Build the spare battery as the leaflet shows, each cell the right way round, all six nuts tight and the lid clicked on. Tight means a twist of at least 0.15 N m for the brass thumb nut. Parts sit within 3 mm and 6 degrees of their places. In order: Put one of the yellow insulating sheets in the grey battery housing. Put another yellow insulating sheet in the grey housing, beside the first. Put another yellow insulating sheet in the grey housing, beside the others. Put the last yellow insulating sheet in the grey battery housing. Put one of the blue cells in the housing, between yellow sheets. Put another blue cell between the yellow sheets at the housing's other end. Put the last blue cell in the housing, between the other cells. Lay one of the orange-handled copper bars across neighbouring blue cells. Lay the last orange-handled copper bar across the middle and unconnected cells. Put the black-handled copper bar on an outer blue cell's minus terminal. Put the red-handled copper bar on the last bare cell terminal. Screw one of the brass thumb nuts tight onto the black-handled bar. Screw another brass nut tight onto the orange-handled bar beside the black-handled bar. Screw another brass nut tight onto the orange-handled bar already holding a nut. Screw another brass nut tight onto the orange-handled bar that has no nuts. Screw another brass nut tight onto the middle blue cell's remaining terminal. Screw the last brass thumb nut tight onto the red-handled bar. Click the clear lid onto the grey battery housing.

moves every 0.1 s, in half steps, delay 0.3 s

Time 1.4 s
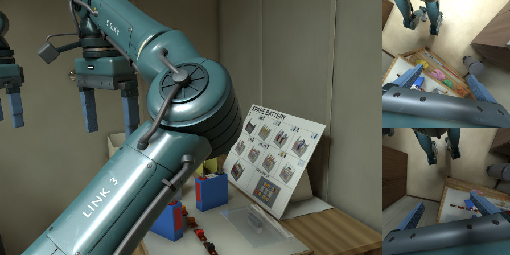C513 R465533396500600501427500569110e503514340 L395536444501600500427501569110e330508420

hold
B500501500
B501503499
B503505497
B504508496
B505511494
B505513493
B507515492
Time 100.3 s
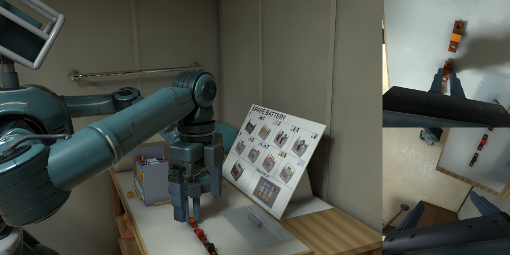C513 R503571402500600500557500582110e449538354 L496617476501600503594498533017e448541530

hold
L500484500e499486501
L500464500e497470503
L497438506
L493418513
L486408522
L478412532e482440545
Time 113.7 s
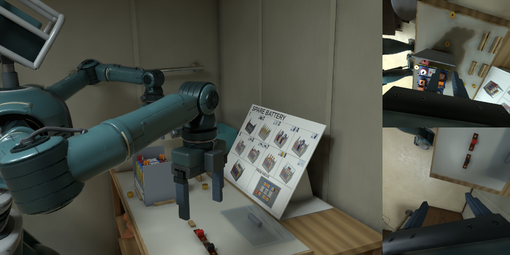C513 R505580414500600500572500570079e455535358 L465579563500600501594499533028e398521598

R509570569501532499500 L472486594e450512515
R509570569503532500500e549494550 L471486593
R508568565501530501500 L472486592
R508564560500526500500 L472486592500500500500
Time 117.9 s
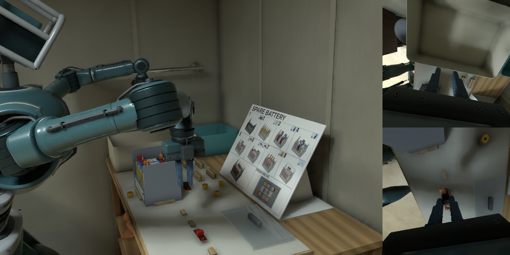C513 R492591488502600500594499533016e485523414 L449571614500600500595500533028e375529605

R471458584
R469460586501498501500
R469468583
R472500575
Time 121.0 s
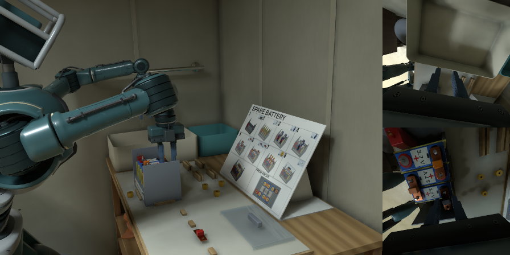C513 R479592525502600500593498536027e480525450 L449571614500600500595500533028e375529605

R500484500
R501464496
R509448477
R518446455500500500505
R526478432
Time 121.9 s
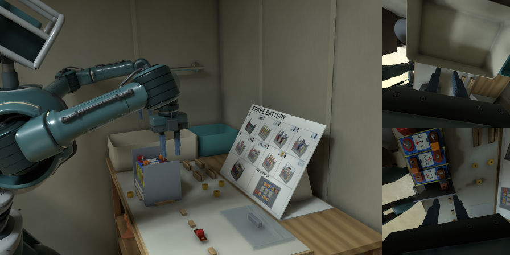C513 R484583511502600500593498536032e483520435 L449571614500600500595500533028e375529605

R531542414
R531544411
R532544413
R532542413
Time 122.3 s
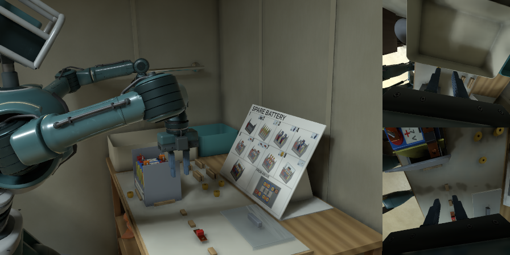C513 R491593491502600500594498535029e485524417 L449571614500600500595500533028e375529605

R531542414500502500500e485520425
R529542416e482518433
R529540424e482518442
R519536448
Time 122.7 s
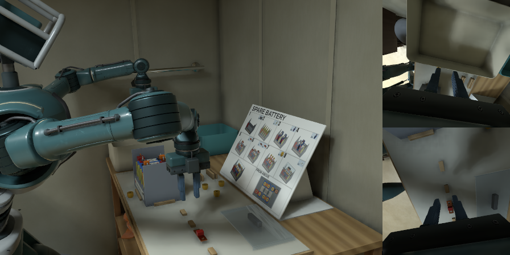C513 R499603471501600500594499534029e484529399 L449571614500600500595500533028e375529605

R509530475
R503518492
R503508497
R501502499
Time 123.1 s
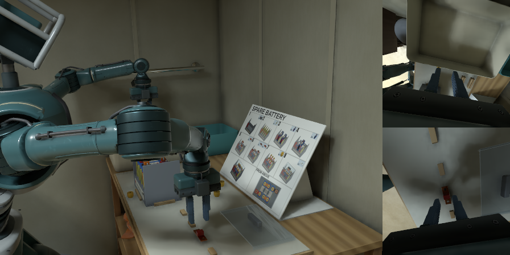C513 R503611459501600500594499534029e481533390 L449571614500600500595500533028e375529605

hold
hold
hold
hold
R500510500
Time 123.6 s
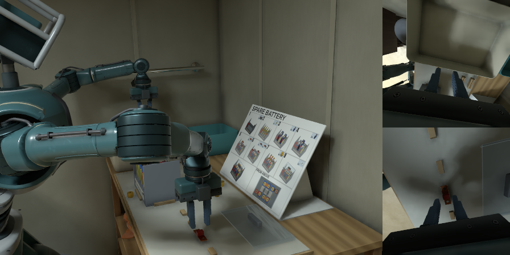C513 R503612459501600500594499534029e481534390 L449571614500600500595500533028e375529605

R500522500
R500526500
R499524501501502501500
R499514501
hold
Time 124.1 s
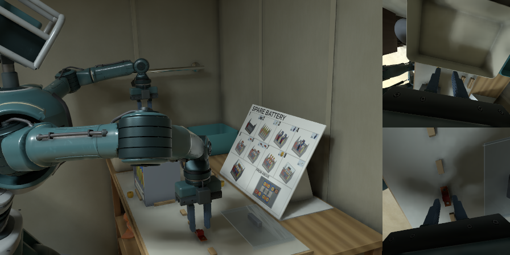C513 R503615459501600500594499534029e481535391 L449571614500600500595500533028e375529605

R500500500
R500500500500500500470
hold
hold
hold
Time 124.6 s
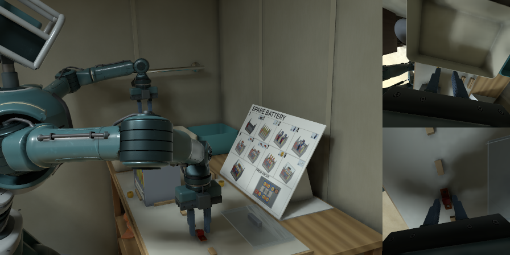C513 R503617459501600501594499533029e482536391 L449571614500600500595500533028e375529605

hold
hold
R500484500
R500464500
R498436507
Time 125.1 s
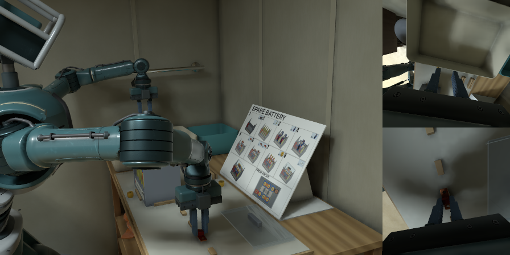C513 R503617459501600501594499533016e482536391 L449571614500600500595500533028e375529605

R494416514
R487410527e497456514
R480414539
R470424555
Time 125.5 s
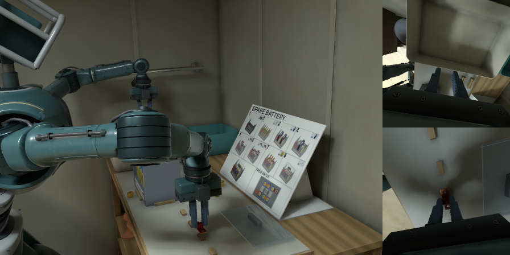C513 R503607460501600501594499533016e480531390 L449571614500600500595500533028e375529605

R464436566
R458452574
R454464581
R451476587500498500500e507472582
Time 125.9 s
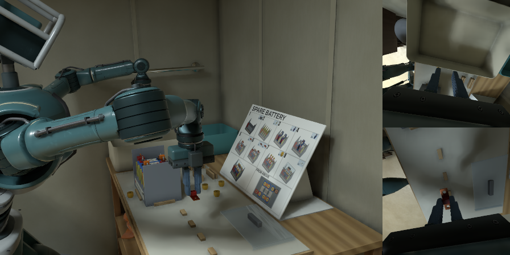C513 R497589470501600501594499533016e481523398 L449571614500600500595500533028e375529605

R452482588
R452486588
R451486587
R451486587
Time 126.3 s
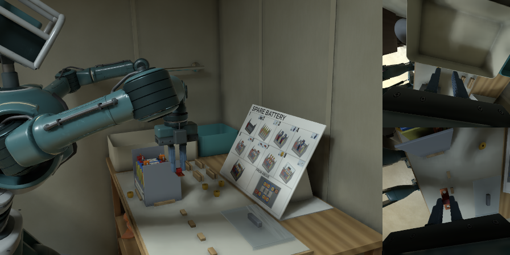C513 R487581489501600500594499534016e483517416 L449571614500600500595500533028e375529605

R451486587
R451486587
R452486588e471490587
R452486588
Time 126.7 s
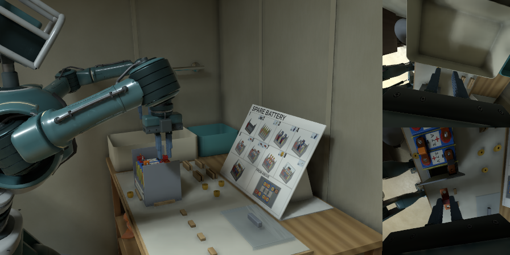C513 R475578508501600500594499534016e481515436 L449571614500600500595500533028e375529605

R452486588
R451490587
R452498586
R461526572
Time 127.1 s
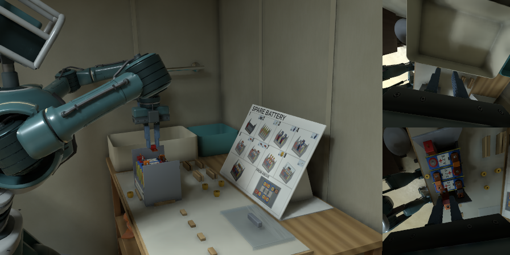C513 R465575528501600500594499534016e473514456 L449571614500600500595500533028e375529605

R470552555
R483552531
R494538511
R499522501
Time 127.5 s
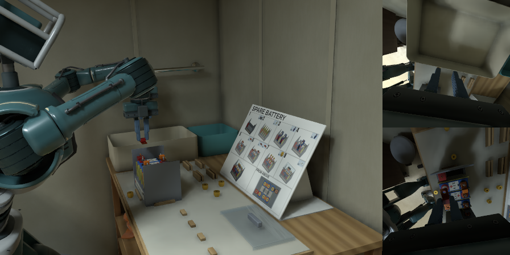C513 R455578545501600500594499534016e465519471 L449571614500600500595500533028e375529605

R500510500
hold
hold
hold
